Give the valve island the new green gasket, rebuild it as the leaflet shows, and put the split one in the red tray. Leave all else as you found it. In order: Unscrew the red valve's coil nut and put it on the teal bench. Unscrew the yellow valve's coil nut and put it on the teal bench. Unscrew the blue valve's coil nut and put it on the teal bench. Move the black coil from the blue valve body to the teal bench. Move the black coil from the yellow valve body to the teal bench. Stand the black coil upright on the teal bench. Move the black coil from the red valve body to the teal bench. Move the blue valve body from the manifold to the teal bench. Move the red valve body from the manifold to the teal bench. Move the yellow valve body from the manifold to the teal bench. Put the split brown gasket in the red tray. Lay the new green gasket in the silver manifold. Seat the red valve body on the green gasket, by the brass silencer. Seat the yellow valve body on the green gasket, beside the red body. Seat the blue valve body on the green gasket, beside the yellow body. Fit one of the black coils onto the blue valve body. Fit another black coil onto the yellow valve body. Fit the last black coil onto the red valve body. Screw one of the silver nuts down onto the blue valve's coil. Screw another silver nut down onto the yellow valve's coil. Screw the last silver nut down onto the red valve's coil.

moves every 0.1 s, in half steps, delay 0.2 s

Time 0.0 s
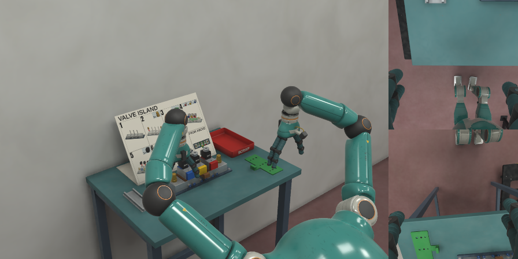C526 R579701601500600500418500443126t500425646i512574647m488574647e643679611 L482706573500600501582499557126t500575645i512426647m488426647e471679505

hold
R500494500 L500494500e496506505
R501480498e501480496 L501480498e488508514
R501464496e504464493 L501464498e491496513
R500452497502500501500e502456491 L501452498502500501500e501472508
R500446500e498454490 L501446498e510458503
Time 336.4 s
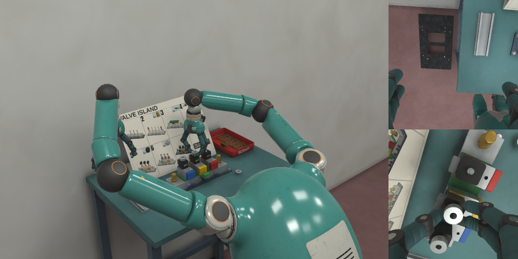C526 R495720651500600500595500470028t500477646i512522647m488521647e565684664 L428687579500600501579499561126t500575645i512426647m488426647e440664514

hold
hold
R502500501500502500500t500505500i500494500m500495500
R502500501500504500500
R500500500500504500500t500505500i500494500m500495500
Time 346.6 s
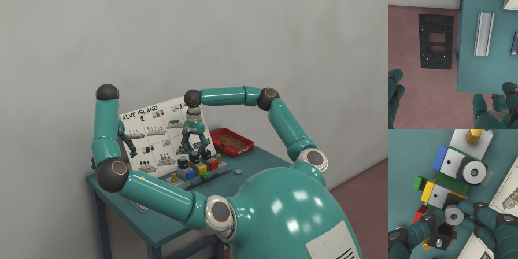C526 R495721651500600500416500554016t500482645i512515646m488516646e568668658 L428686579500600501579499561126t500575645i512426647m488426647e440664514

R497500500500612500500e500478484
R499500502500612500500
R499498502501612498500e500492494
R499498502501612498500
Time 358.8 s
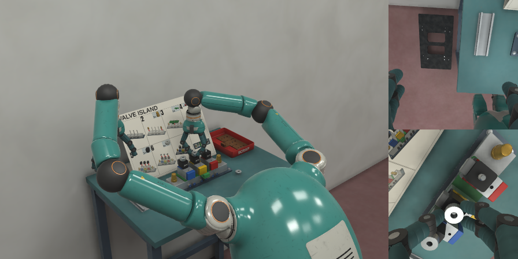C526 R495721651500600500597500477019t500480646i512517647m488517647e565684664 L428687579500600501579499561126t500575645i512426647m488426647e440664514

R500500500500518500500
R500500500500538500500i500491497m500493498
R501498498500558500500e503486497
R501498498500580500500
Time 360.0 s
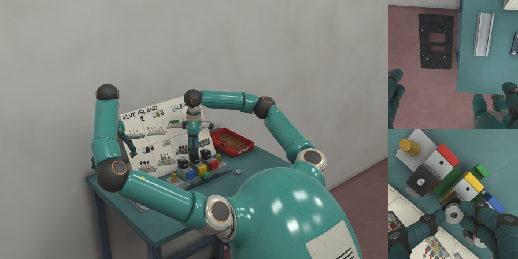C526 R495721651500600500471500404016t500482645i512515646m488515646e566678662 L428686579500600501579499561126t500575645i512426647m488426647e440664514

R497500497500604500500i500489496e501482493
R497498497500604500500
R497498497500606500500
R497498497500606500500e504484493
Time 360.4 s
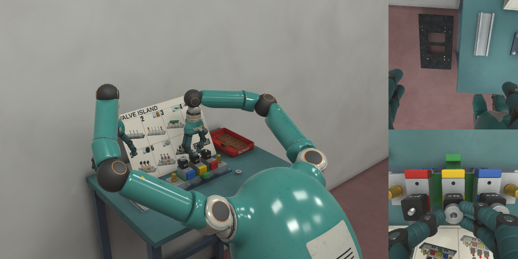C526 R495721651500600500417500444016t500482645i512515646m488515646e567676661 L428686579500600501579499561126t500575645i512426647m488426647e440664514

R497498497499606502500
R498498499499606502500e507480492
R497498497500604500500
R496498499500604500500
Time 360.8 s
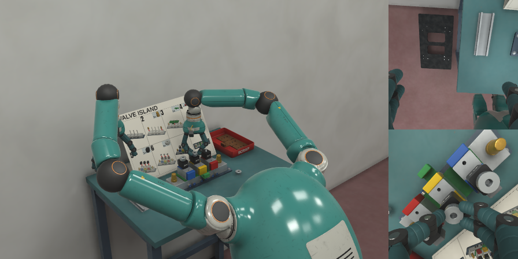C526 R495721651500600500404500529016t500482645i512515646m488515646e568672660 L428687579500600501579499561126t500575645i512426647m488426647e440664514

R497498500500604500500e501482490
R497498500500606500500
R497498500500606500500e502480489
R497498500500606500500
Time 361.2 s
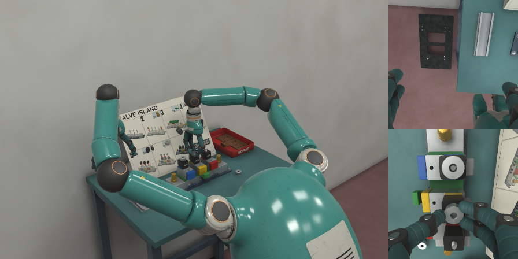C526 R495721651500600500453500588016t500482645i512515646m488515646e568668658 L428687579500600501579499561126t500575645i512426647m488426647e440664514

R498498499500606500500
R498498499500604500500e502478486
R498498499500602500500
R498498499500590500500t500513495i500490496m500492497
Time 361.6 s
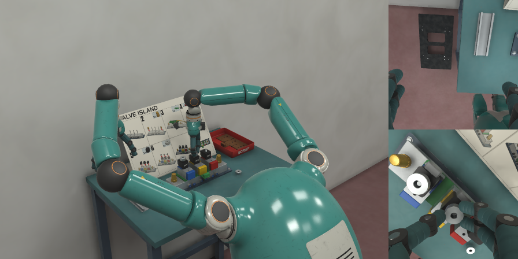C526 R495721651500600500520500598016t500482645i512515646m488515646e569665656 L428687579500600501579499561126t500575645i512426647m488426647e440664514

R500500500500572500500t500511496i500492497m500493498
R500500500500554500500m500492497e499484489
R500500500501540498500t500513496i500490497m500490497
R500500500501524498500t500515494i500489496m500489496
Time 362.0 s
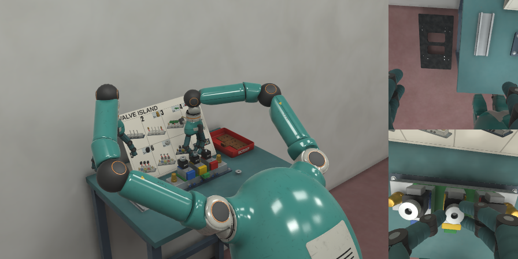C526 R494721651500600500575500566016t500482645i512515646m488517646e569661653 L428687579500600501579499561126t500575645i512426647m488426647e440664514

Rm500488496
Rt500515494i500488495
hold
Rt500511496i500491497m500491497
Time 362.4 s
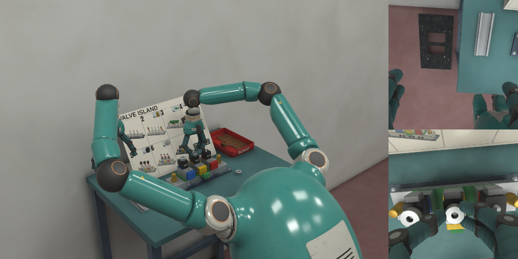C526 R494721651500600500582500558016t500483645i512515646m488516646e568660652 L428687579500600501579499561126t500575645i512426647m488426647e440664514

Rt500504499i500497499m500497499
R500500500500500500500t500499500i500501500m500501500
Rt500498500i500502500m500502500
R500498500t500497500i500503500m500503500
R500484500t500496500i500504500m500504500
R500470500t500493500i500509500m500507500
R501464498i500507500
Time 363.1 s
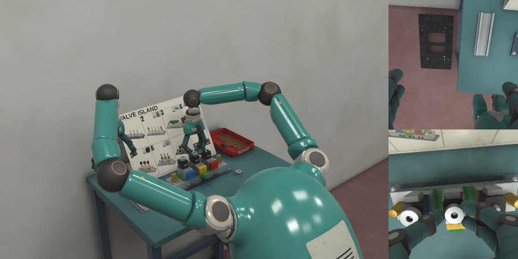C526 R494721651500600500582500558022t500480646i512518646m488519646e569660652 L428687579500600501579499561126t500575645i512426647m488426647e440664514

R500466500
R500478500
hold
hold
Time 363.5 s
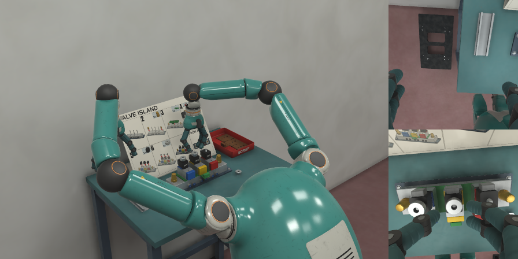C526 R495714651500600500582500558035t500473646i512525646m488525646e569658651 L428687579500600501579499561126t500575645i512426647m488426647e440664514

hold
R507486501t500497500i500503500m500503500
R514474502500494500500
R521482503499464502500m500503500e521510518
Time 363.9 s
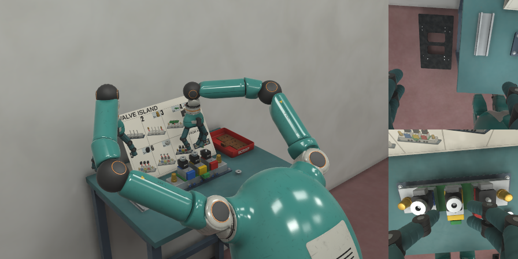C526 R495712651500600500582500558036t500473646i512526646m488526646e569658651 L428687579500600501579499561126t500575645i512426647m488426647e440664514

R529500504500430500500
R540514508500406500500
R550518506500396500500
R554522507500394500500e551524533
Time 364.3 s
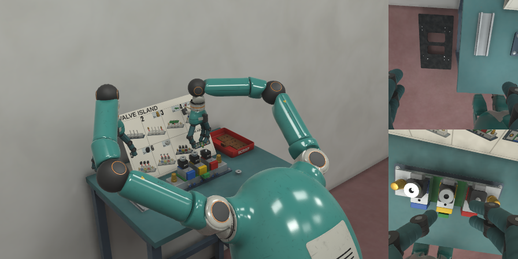C526 R501711652500600500548500588042t500470646i512529647m488529647e575661656 L428687579500600501579499561126t500575645i512426647m488426647e440664514

R554522507500392500500e552524529
R554522507500392500500e550526527
R554522507500392500500e550526525
R554522507498392499500e550528522
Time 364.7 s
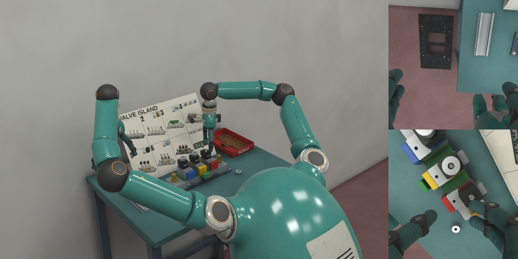C526 R512715653500600500479500598042t500470646i512529647m488529647e584665661 L428687579500600501579499561126t500575645i512426647m488426647e440664514

R554524507498392499500e551526517
R554522507500392500500e552522513
R553522506500392500500e552520510
R549522505501392498500e545522509
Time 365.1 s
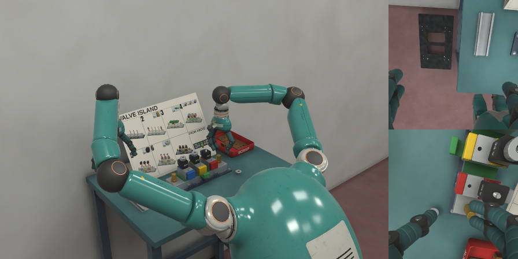C526 R525720655500600500410500543042t500470646i512529647m488529647e598672667 L428687579500600501579499561126t500575645i512426647m488426647e440664514

R543522505501392498500e538524509
R533518505500392500500e530524508
R526522504500400500500e527520505
R530544505500438500500
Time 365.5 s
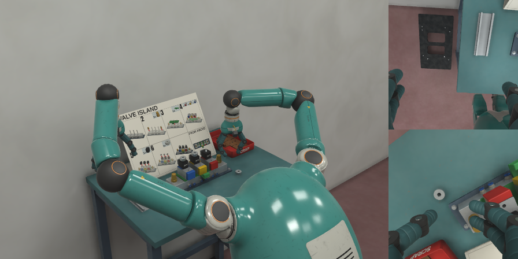C526 R534725655500600500403500474042t500470646i512529647m488529647e605676668 L428687579500600501579499561126t500575645i512426647m488426647e440664514

R536564504498476499500
R526562504
R511548502
R503526500
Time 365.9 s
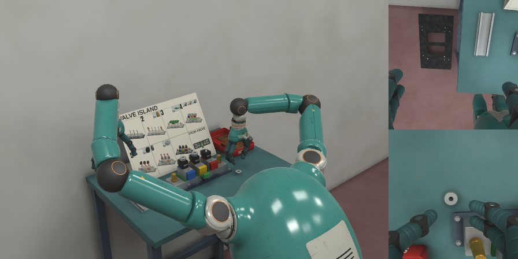C526 R541736656500600500420500439042t500470646i512529647m488529647e614682670 L428687579500600501579499561126t500575645i512426647m488426647e440664514

hold
hold
hold
R500510500t500505500i500495500m500495500
R500522500
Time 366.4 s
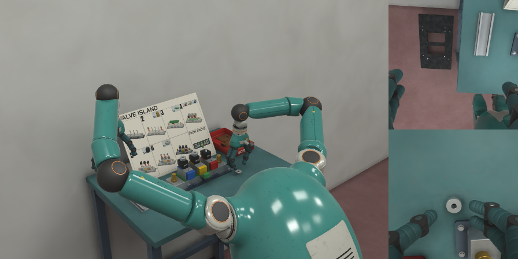C526 R541740656500600500420500440042t500470646i512529647m488529647e614684670 L428687579500600501579499561126t500575645i512426647m488426647e440664514

R500530500t500505500i500495500m500495500
R499532502t500505500i500495500m500495500
R500530500t500505500i500495500m500495500
R500522500t500505500i500495500m500495500
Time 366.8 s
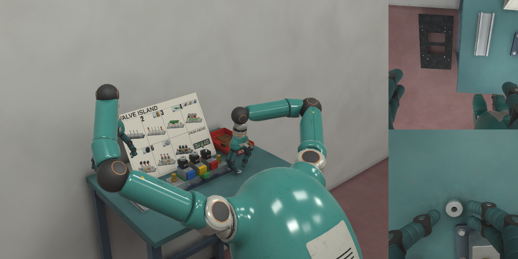C526 R541744656500600500420500440033t500475646i512524646m488525646e614685670 L428687579500600501579499561126t500575645i512426647m488426647e440664514

R500512500502498501500t500505500i500495500m500495500
Rt500505500i500495500m500495500
R500500500500500500500t500505500i500495500m500495500
Rt500503499i500498499m500498499
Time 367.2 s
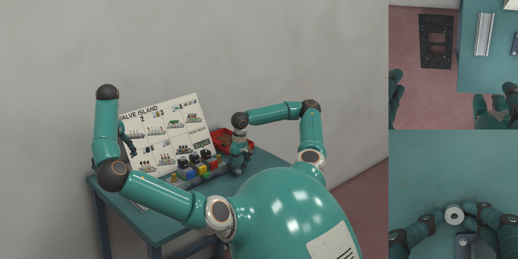C526 R541749656500600500421500439021t500481646i512519647m488519647e614687671 L428687579500600501579499561126t500575645i512426647m488426647e440664514

Rt500509496i500494497m500494497
Rt500515494i500490496m500490496
Rt500516493i500488496m500488496
Ri500488496m500488496
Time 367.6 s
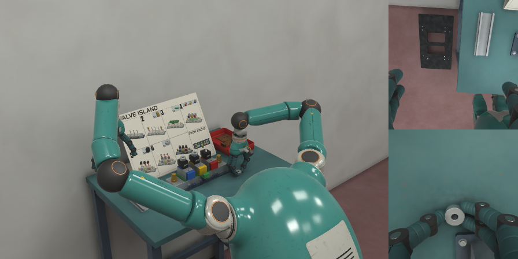C526 R541749656500600500421500439017t500483645i512517646m488517646e614687671 L428687579500600501579499561126t500575645i512426647m488426647e440664514

hold
hold
R500488500
R500474500
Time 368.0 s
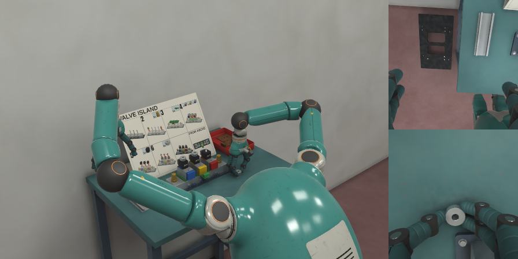C526 R541749656500600500421500439016t500484645i512517646m488517646e614687671 L428687579500600501579499561126t500575645i512426647m488426647e440664514

R494456500
R487442502500498500500
R477436502500482500500
R470440504500462500500
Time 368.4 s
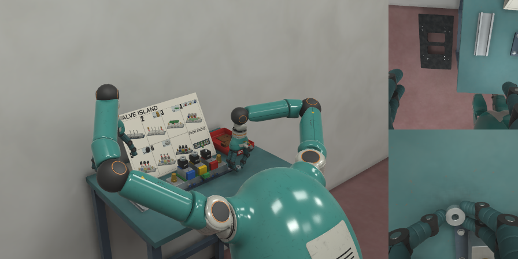C526 R540740657500600500421500439016t500484645i512517646m488517646e613684670 L428687579500600501579499561126t500575645i512426647m488426647e440664514

R468452504501434498500
R468464504501410498500e463494503
R461466503500398500500e456494502
R452462504500396500500e449496501
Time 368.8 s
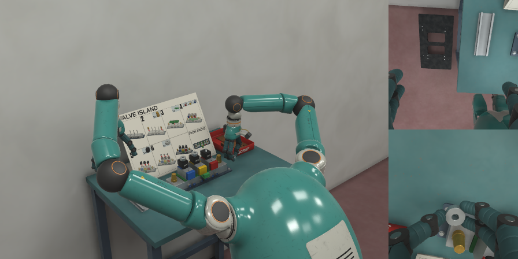C526 R533729657500600500457500410016t500484645i512517646m488517646e605682671 L428687579500600501579499561126t500575645i512426647m488426647e440664514

R448462505500396500500e440496499
R445460506502396501500e442498497
R445460506502396501500e441496494
R448462505500396500500e445482487
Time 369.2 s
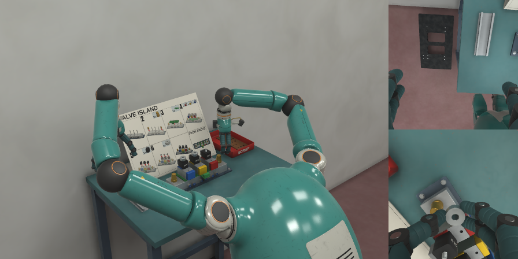C526 R524722658500600500523500403016t500484645i512517646m488517646e596681671 L428687579500600501579499561126t500575645i512426647m488426647e440664514

R452466504500396500500e452482485
R458474503502398501500e458490488
R463488503502416501500
R468502504502440501500
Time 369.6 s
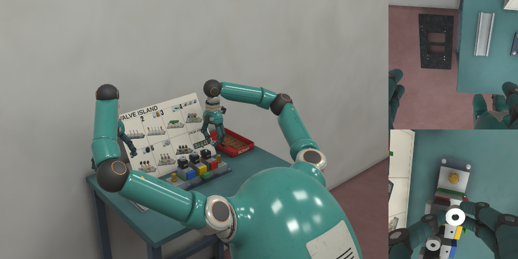C526 R513714659500600500585499447016t500484645i512517646m488517646e584679668 L428687579500600501579499561126t500575645i512426647m488426647e440664514

R479522503500468500500
R489530501
R496522502
R499508502
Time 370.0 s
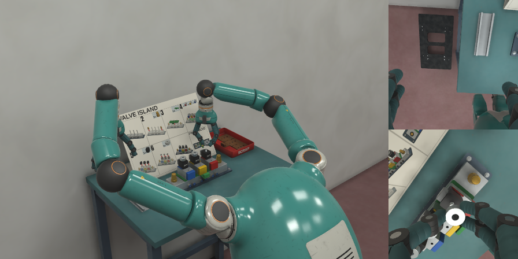C526 R507716660501600500598499482016t500484645i512517646m488517646e577680667 L428687579500600501579499561126t500575645i512426647m488426647e440664514

hold
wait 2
R498504499
R496506499
R497508500
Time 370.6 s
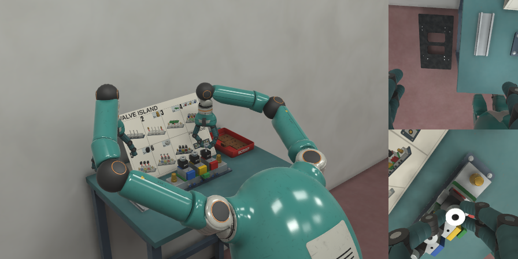C526 R507718660500600500598500482016t500484645i512517646m488517646e577682668 L428687579500600501579499561126t500575645i512426647m488426647e440664514

R499510502
R500512500
R500510500
R500508500
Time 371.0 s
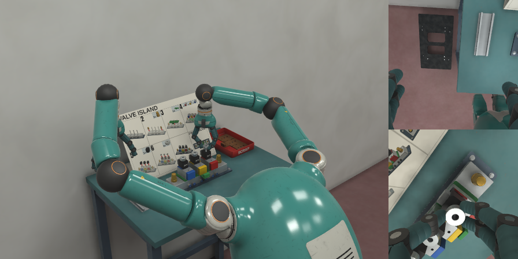C526 R506720660500600500598500482016t500484645i512517646m488517646e577683668 L428687579500600501579499561126t500575645i512426647m488426647e440664514

R500506500
hold
R500500500
hold
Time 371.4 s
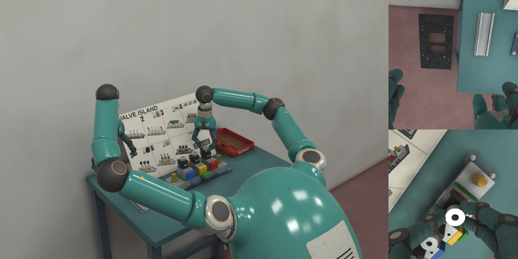C526 R506721660500600500598500482016t500484645i512516646m488517646e577683668 L428687579500600501579499561126t500575645i512426647m488426647e440664514

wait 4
R500500500499514502500
R500500500499530502500
R500502500500546500500
R500500500500560500500
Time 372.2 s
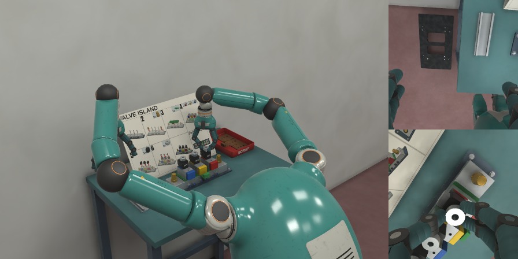C526 R506721660500600499597500474016t500484645i512516646m488517646e577683668 L428687579500600501579499561126t500575645i512426647m488426647e440664514

R500500500500582500500e507490498
R500500500500602500500
R498500499500610500500e504484495
R498500499500610500500
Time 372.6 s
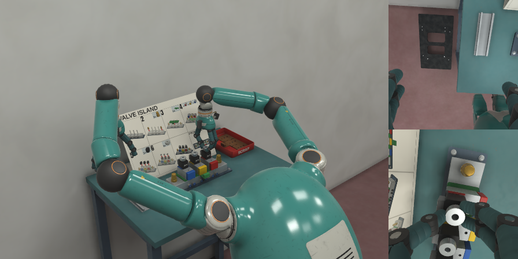C526 R506721660500600500571500429016t500484645i512516646m488517646e578682668 L428687579500600501579499561126t500575645i512426647m488426647e440664514

R498500499500610500500
R497500497498612499500e502484494
R497500497500612500500
R497500497500612500500
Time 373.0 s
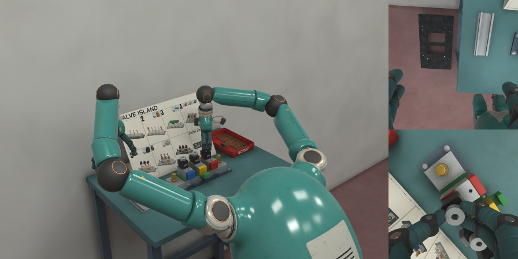C526 R507721661500600500485500401016t500483645i512516646m488516646e579679667 L428687579500600501579499561126t500575645i512426647m488426647e440664514

R496498499500610500500e501484493
R496498499500610500500
R496498499499612502500e502480491
R494498500499612502500
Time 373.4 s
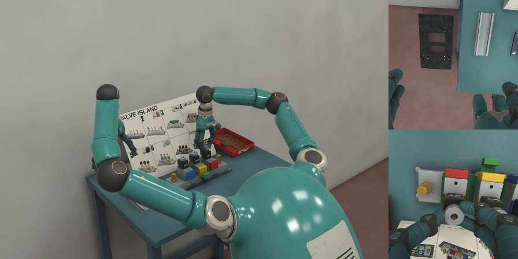C526 R507721660501600500423501436016t500482645i512515646m488516646e579676666 L428687579500600501579499561126t500575645i512426647m488426647e440664514

R494498500500612500500
R494498500500612500500e499482492
R494498500502612501500
R494498500502612501500
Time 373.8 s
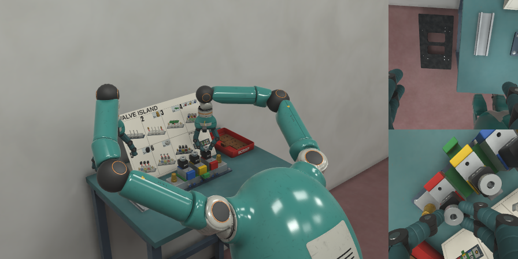C526 R507721660501600500401501514016t500482645i512515646m488515646e580673665 L428686579500600501579499561126t500575645i512426647m488426647e440664514

R496498502500612500500e501480490
R496498502500612500500
R496498502502612501500
R496498502502612501500e500480487
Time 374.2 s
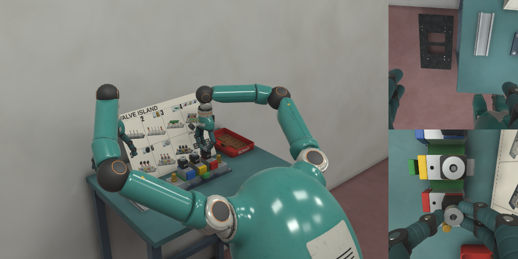C526 R507721660501600500453501588016t500482645i512514646m488515646e580668662 L428686579500600501579499561126t500575645i512426647m488426647e440664514

R496496502500612500500
R496496502500610500500e502478486
R496498502502610501500e499486492
R497496500502604501500
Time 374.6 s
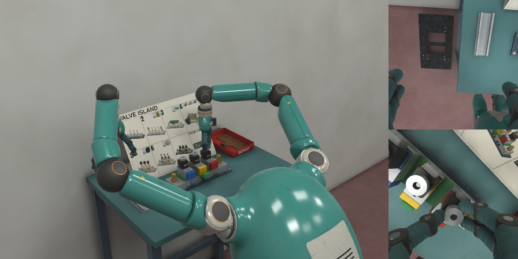C526 R506721660501600500524500597016t500482645i512515646m488515646e580665661 L428687579500600501579499561126t500575645i512426647m488426647e440664514

R499496502500566500500
R499496502500524500500
hold
hold
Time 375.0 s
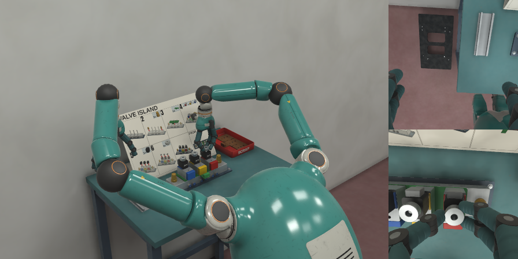C526 R506721660501600500574500567016t500483645i512515646m488516646e580663659 L428687579500600501579499561126t500575645i512426647m488426647e440664514

R500500500500500500500
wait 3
R499498502500494500500t500514495i500491497m500491497
R499496502500482500500t500506498i500496499m500496499
R499496502500456503500t500499500i500501500m500501500
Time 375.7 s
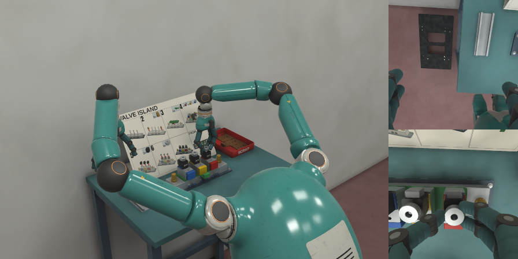C526 R506721660501600500574500567016t500483645i512515646m488516646e580663659 L428687579500600501579499561126t500575645i512426647m488426647e440664514

R499498502500430503500t500498500i500502500m500502500
R499498502500408500500t500497500i500503500m500503500e498514509
R500500500500394500500t500497500i500504500m500503500
R500500500500390500500e498516509
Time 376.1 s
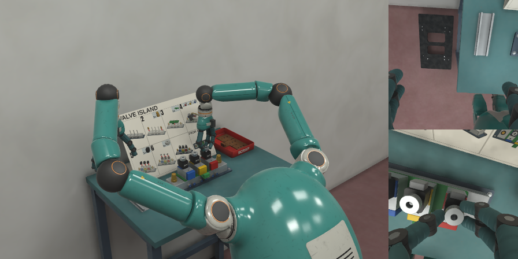C526 R506720660500600500543500590021t500480646i512517647m488519647e580665661 L428687579500600501579499561126t500575645i512426647m488426647e440664514

R502502501500390500500
R500500500500388500500i500502500m500501500
R501500498500388500500i500501500e501516508
R500500500500388500500
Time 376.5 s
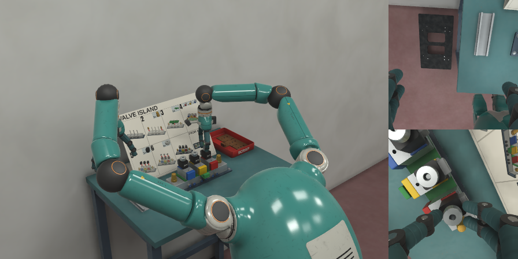C526 R506720660500600500463500593026t500477646i512521647m488521647e580670663 L428687579500600501579499561126t500575645i512426647m488426647e440664514

R500500500500388500500e499514507
R500500500500390500500
R500500500500390500500
R500502500500388500500e500514506
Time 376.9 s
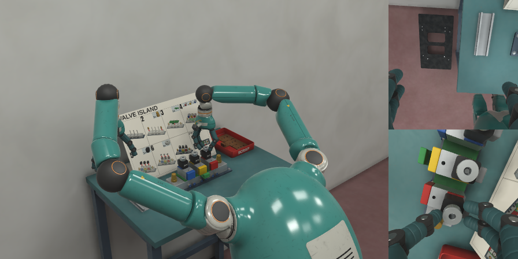C526 R506720660500600500406500535027t500477646i512521647m488521647e579673665 L428686579500600501579499561126t500575645i512426647m488426647e440664514

R500500500500388500500
R501498498500390500500
R501500498500390500500e500514506
R500500500502388501500
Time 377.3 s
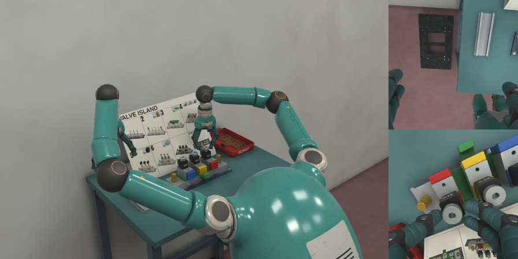C526 R506720660500600500407500463027t500477646i512521647m488521647e579675666 L428687579500600501579499561126t500575645i512426647m488426647e440664514

R502500501500388500500
R502502501500390500500m500501500e499512504
R500502500500390500500i500501500
R500498500500388500500
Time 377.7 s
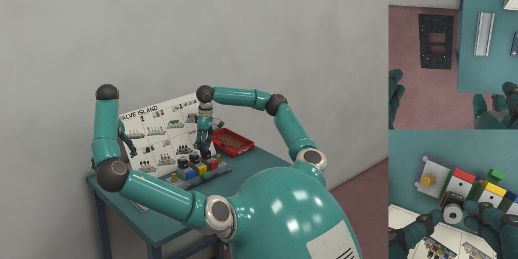C526 R507720660500600500465500406027t500477646i512521647m488521647e578679667 L428687579500600501579499561126t500575645i512426647m488426647e440664514

R500500500500388500500e497512503
R500500500502388501500
R501498498502388501500
R501500498500390500500e497510503
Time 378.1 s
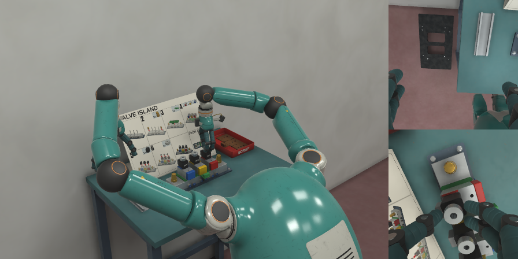C526 R507720660500600500545500411028t500477646i512522647m488522647e578682668 L428687579500600501579499561126t500575645i512426647m488426647e440664514

R500502500500396500500
R500500500500434500500
hold
hold
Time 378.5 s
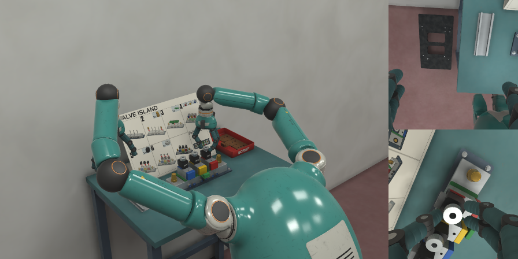C526 R507720660500600500598500478028t500477646i512522647m488522647e577685669 L428687579500600501579499561126t500575645i512426647m488426647e440664514

hold
R500500500500502500500t500506500i500495500m500495500
R500500500500504500500
R500500500500504500500t500501500i500495500m500495500
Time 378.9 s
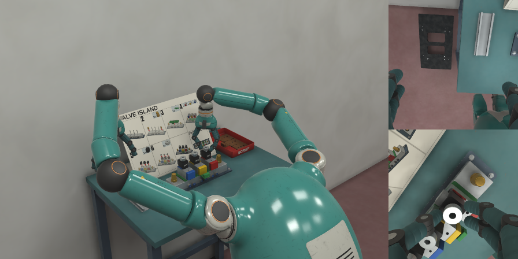C526 R507720660500600500598500481028t500477646i512522647m488522647e577685669 L428687579500600501579499561126t500575645i512426647m488426647e440664514

R500500500500504500500t500502499i500498500m500498500
R500500500500506500500t500506498i500498499m500497499
R500500500500506500500t500512496i500494498m500494498
R500500500500510500500t500517493i500490496m500490496
